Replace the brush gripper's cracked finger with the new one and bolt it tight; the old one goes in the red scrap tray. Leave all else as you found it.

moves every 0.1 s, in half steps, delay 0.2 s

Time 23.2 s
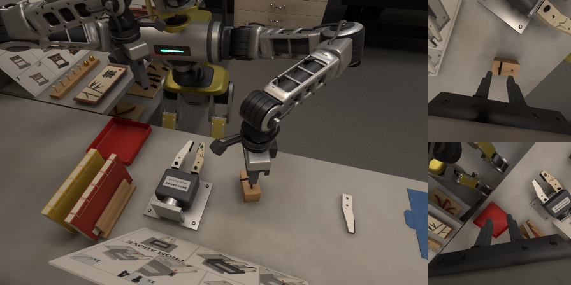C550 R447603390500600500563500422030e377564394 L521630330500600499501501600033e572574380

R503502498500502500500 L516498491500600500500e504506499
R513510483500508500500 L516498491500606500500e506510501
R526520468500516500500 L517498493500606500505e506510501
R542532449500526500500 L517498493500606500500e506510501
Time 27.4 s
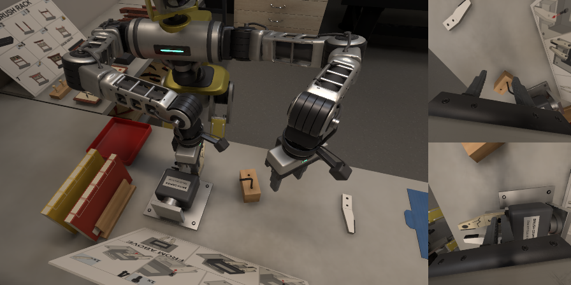C550 R483643344500600500482500402008e419583377 L539625321500600500412500453055e576581381

R500500503501382502500e500510497
R500500503501380502500e500510497
R500500503500380500500e499510498
R500500503502380499500e499510498
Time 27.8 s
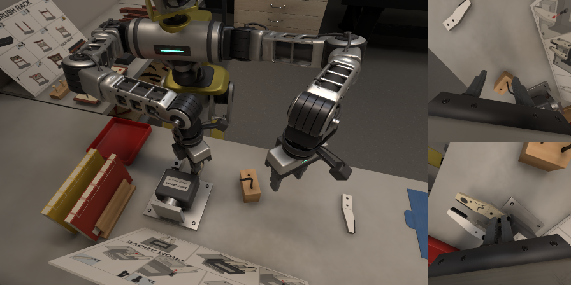C550 R483643343500600500565499424008e419585376 L538625321500600500412500453055e576581381

R500500503501380502500e500510497
R500500503501382502500e502508499
R500498503501382502500e500508500
R498498501501380502500e500508500
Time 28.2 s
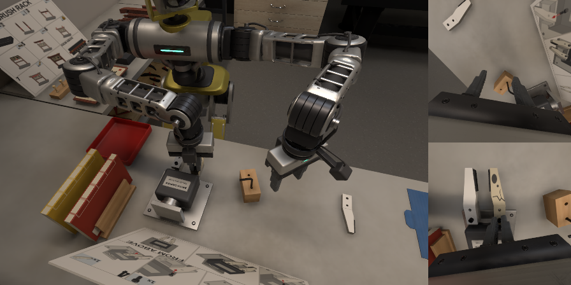C550 R483643343500600500600500505008e418587376 L538625321500600500412500453055e576581381

R498498501500380500500e499506498 L500498500
R498498501500382500500e499506498
R498498501501382502500e500506500
R498498501501380502500e500506500
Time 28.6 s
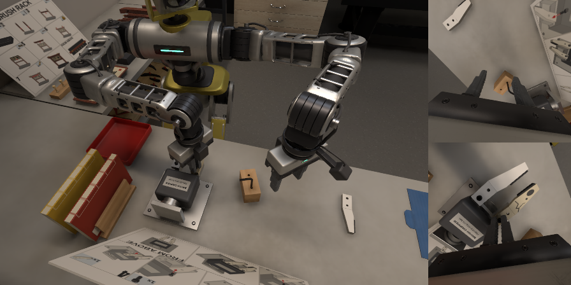C550 R483643343500600500559500581008e418588376 L539625321500600500412500453055e576581381

R498498501500380500500e499504498
R498500501500380500500e499504498
R498500501501382502500e500504500
R498498501501382502500e500506500
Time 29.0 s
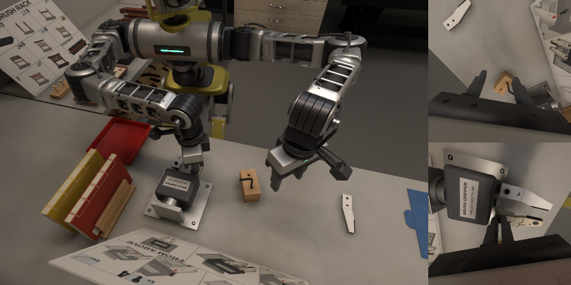C550 R483643343500600500474500596008e418589376 L539625321500600500412500453055e576581381

R498498501500380500500e499506498
R498500501500380500500e502504499
R498500501500382500500e500502500
R498498501500382500500e499504498
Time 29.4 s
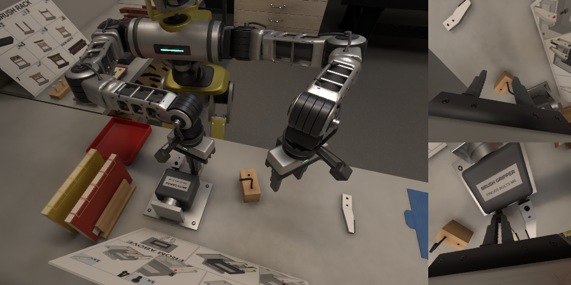C550 R483643344500600500413500550008e418591375 L539625321500600500412500453055e576581381

R498498501500380500500e499504498
R498498501500380500500e502502499
R498498501500408500500
R498498501500456500500
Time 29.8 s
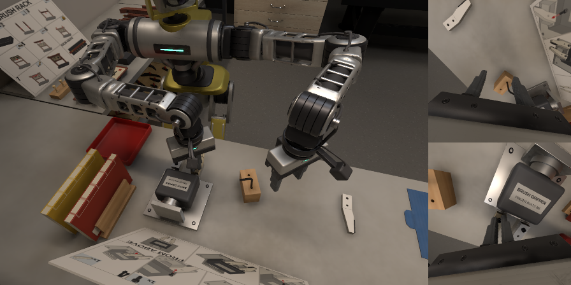C550 R483643344500600499412500453008e418591375 L539625321500600500412500453055e576581381

hold
R498498501501498502500
hold
hold
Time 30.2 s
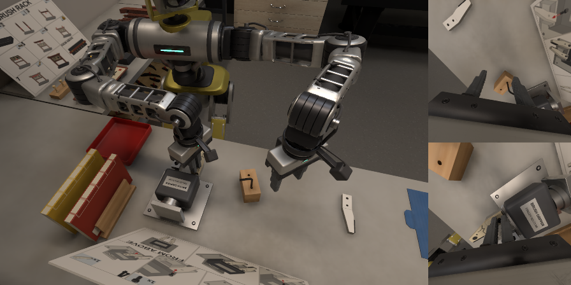C550 R483643344501600499438500421008e418592375 L539625321500600500412500453055e576581381

R498498501500500500507
hold
hold
hold
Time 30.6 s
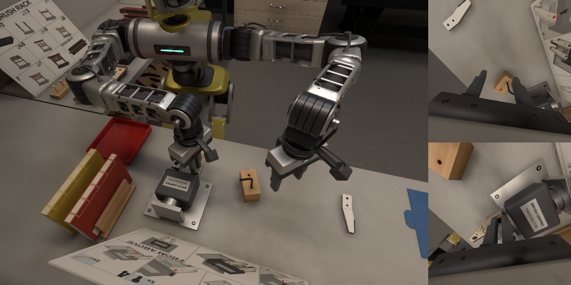C550 R483643344500600500439500421015e418592375 L539625321500600500412500453055e576581381

R499500498500528500500
R500500500500576500500
R500502500500606500500e500496500
R500502500500616500500e498492501
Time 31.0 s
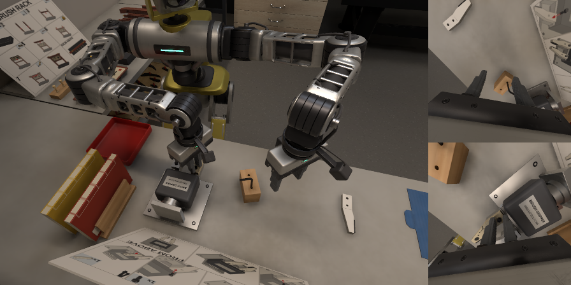C550 R483642344500600500433500426015e418592375 L539625321500600500412500453055e576581381

R500500500500618500500e498494501
R500500500500618500500e498496501
R500500500500618500500e498496501
R500500500500618500500e501496502
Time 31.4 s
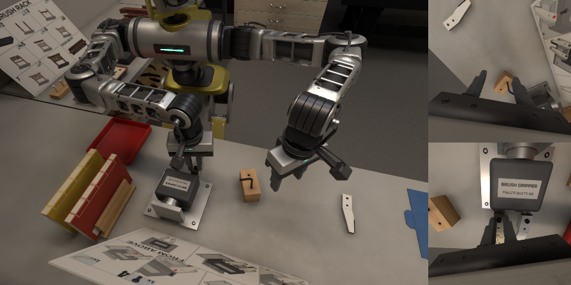C550 R483643344500600500401500513015e418591375 L539625321500600500412500453055e576581381

R500500500500618500500e501496502
R500498500500618500500e498496501
R500498500500618500500e500494500
R498500501502618499500e500494500
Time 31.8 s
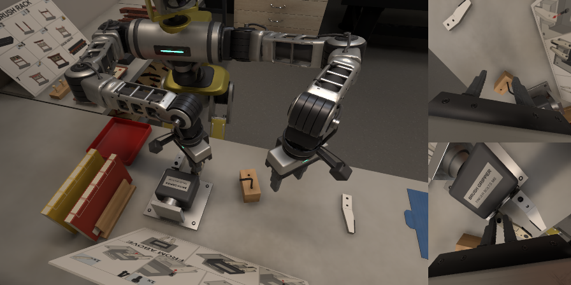C550 R483643344500600500448500586015e418590376 L539625321500600500412500453055e576582381

R498502501502618499500e498494501
R499500498500618500500e500494500
R500498500500618500500e500494500
R501500502500618500500e501494502
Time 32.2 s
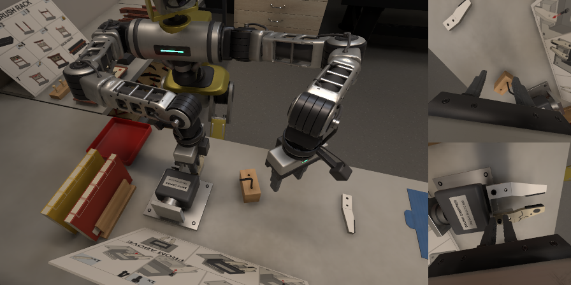C550 R483643344500600500534500594015e418589376 L539625321500600500412500453055e576582381

R500502500500618500500e501494502
R500500500500618500500e500492500
R500498500500618500500e498492501
R500500500500618500500e501492502
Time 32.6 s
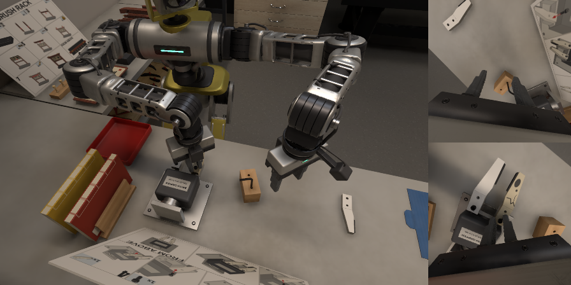C550 R483643344500600500595500532015e418587376 L539625321500600500412500453055e576582381

R502500499500618500500e502492503
R503500500500618500500e502490503
R501500502500618500500e501490502
R500500500500618500500e500490503
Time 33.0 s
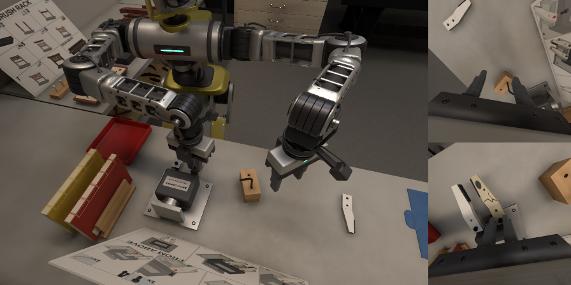C550 R483643344500600500584500445015e419585376 L539625321500600500412500453055e576581381

R500500500499590498500e498492501
R500500500499544498500
hold
hold
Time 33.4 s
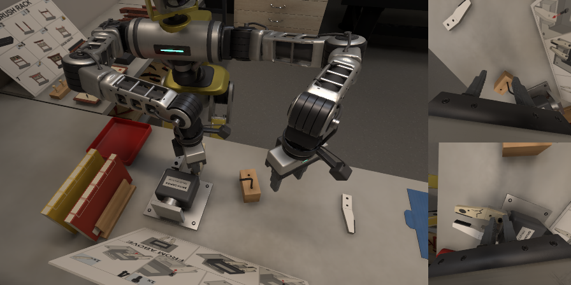C550 R483643344500600500529500404015e419583377 L539625321500600500412500453055e576581381

R500500500
R500500500500498500491
hold
hold
hold
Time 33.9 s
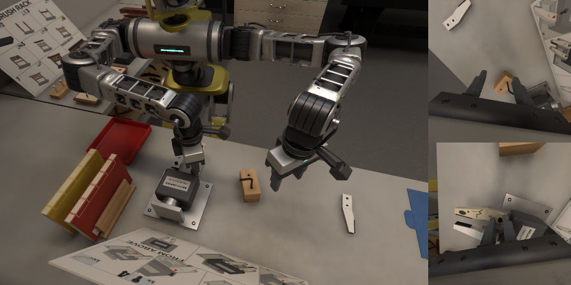C550 R483643344500600500524499403015e419583377 L539625321500600500412500453055e576581381

R500500503501474502500
R500500503501426502500
R500500503501392502500
R500500503500382500500e499506498
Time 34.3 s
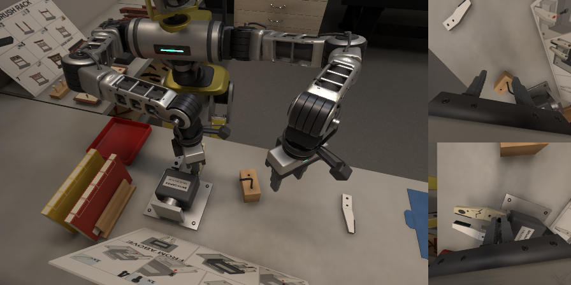C550 R483643344500600499531499405008e419584377 L539625321500600500412500453055e576581381

R500500503500380500500e499504498
R500500503501380502500e499508498
R500500503501380502500e502508499
R500500503501380502500e502508499
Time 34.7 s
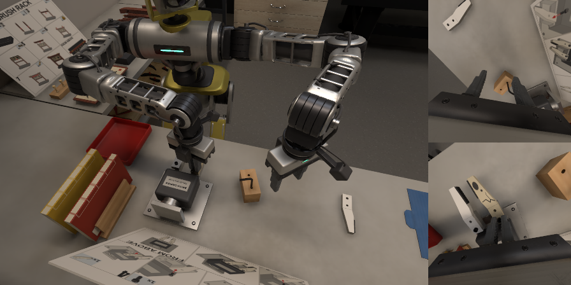C550 R483643343500600499592499460008e418585376 L539625321500600500412500453055e576581381

R500500503501380502500e500508500
R498498504501380502500e499508498
R498498504501380502500e499508498
R498498504501382502500e500506500
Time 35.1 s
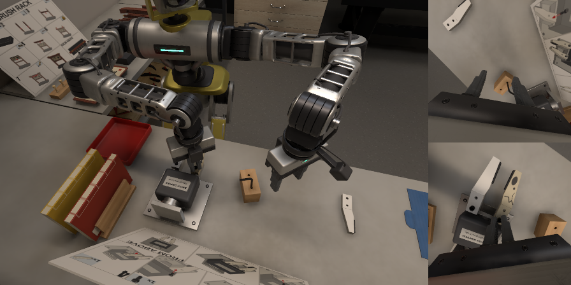C550 R483642343500600499588500547008e418587376 L539625321500600500412500453055e576581381

R497498502501382502500e500506500
R497498502501380502500e502506499
R497500502501380502500e500504500
R498498501500380500500e499504498
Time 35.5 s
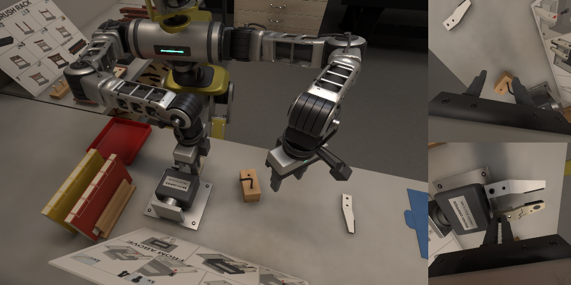C550 R483642343500600500519500598008e418589376 L539625321500600500412500453055e576582381

R498498501498380501500e499504498
R498498501498380501500e500504500
R498498501501382502500e498504501
R498498501501382502500e500504500
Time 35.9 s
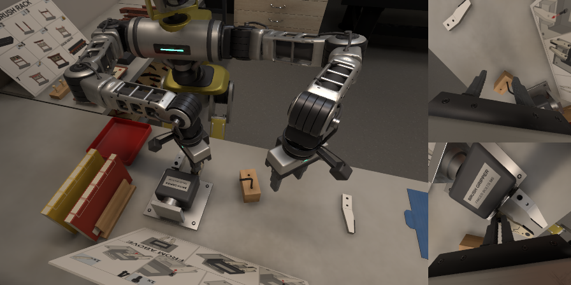C550 R483642344501600499434501576008e418590376 L538625321500600500411500453055e576581381

R498498501500382500500e500502500
R498500501500382500500e500504500
R498500501498382501500e502504499
R498500501498382501500e497502500
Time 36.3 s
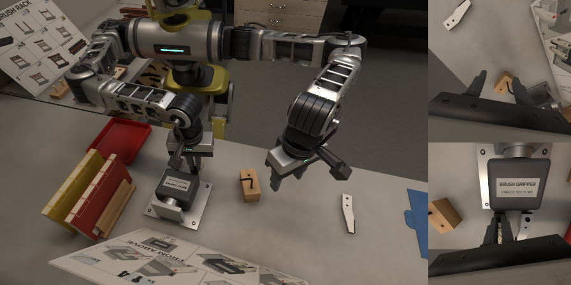C550 R483642344500600500400500507008e418591376 L539625321500600500412500453055e576581381

R498498501500408500500
R498500501500456500500
hold
hold
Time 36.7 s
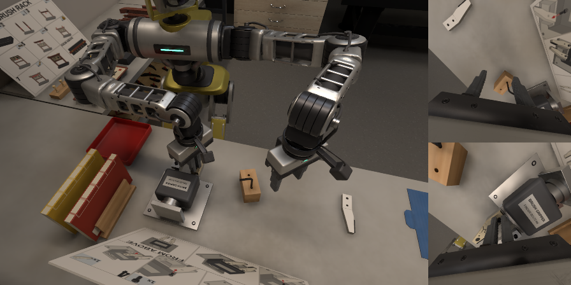C550 R483642344501600499435500424008e418591375 L539625321500600500412500453055e576581381

R498500501501500502507
hold
R500498500500510500500
R500498500502552499500
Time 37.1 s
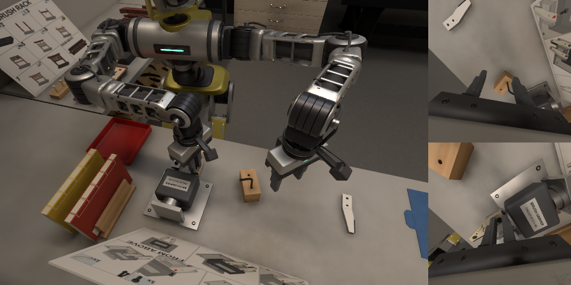C550 R483642344501600499439500421013e418592375 L539625321500600500412500453055e576581381

R500500500502594499500
R500502500500614500500e498494501
R502502499500618500500e501490502
R502498499500618500500e501494502
